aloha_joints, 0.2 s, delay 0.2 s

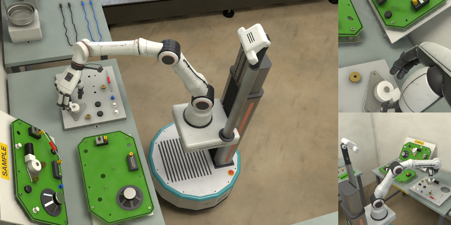R joints 20 29 74 16 74 -95, 726 -109 70, 0 1 -100, 75 66 1, 70, tips 21 21 177, 34 112 178, 9 112 178, -14 57 94, -30 56 85. Torso joints 331. Base. Camera 690 1105 1601, -23 -55 -80, -96 26 9
[0.356, 0.513, 1.286, 0.287, 1.291, -1.664, 0.51, 0.021, 0.021, 0.177, 0.034, 0.112, 0.178, 0.009, 0.112, 0.178, -0.014, 0.057, 0.094, -0.030, 0.056, 0.085, 0.331, 0.000, 0.000, 0.000]

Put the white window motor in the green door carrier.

[0.356, 0.521, 1.298, 0.298, 1.276, -1.683, 0.51, 0.021, 0.020, 0.177, 0.034, 0.112, 0.178, 0.009, 0.113, 0.178, -0.014, 0.057, 0.094, -0.030, 0.056, 0.085, 0.331, 0.000, 0.000, 0.000]
